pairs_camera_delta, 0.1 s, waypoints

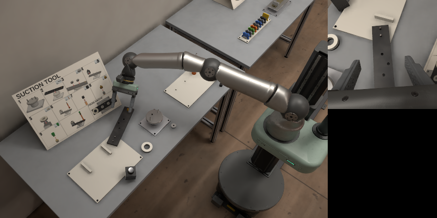R -198 -8 1408, -22 95 21, -96 -25 15, 76. Base. Camera 1249, 1 -59 -81

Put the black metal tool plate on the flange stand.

position x=-6 y=+61 z=+46 rotation rx=-9.9 ry=-2.6 rz=+1.2 | base forward=+0 left=+0 turn_left=+0.0
